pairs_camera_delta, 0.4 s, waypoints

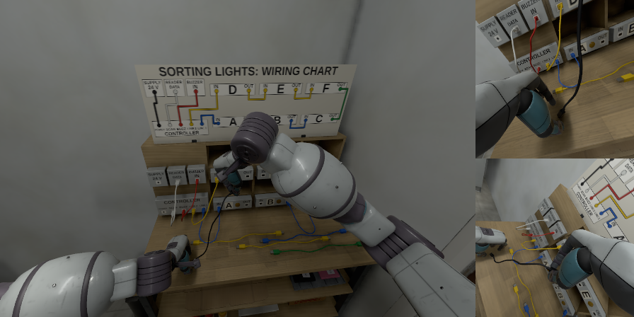R -14 98 567, 18 78 60, -64 -37 67, 0, tips 23 44 153, 26 70 155, 9 56 79. L -189 390 668, 14 79 60, 26 55 -79, 26, tips 22 -25 153, 22 -90 155, 9 -54 93. Base. Head 0 29. Camera 695, 0 -88 -48

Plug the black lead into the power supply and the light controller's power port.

R: position x=-1 y=-1 z=+0 rotation rx=+0.0 ry=-0.1 rz=+0.2 thumb thumb_x=+4 thumb_y=+18 thumb_z=-6 index index_x=+2 index_y=-17 index_z=-6 middle middle_x=+0 middle_y=+0 middle_z=+0 | L: position x=+0 y=+1 z=+0 rotation rx=-0.2 ry=-1.0 rz=+1.0 grip=-4 thumb thumb_x=+0 thumb_y=-4 thumb_z=+0 index index_x=+0 index_y=+6 index_z=+0 middle middle_x=+0 middle_y=-1 middle_z=-1 | base forward=+0 left=+0 turn_left=+0.0
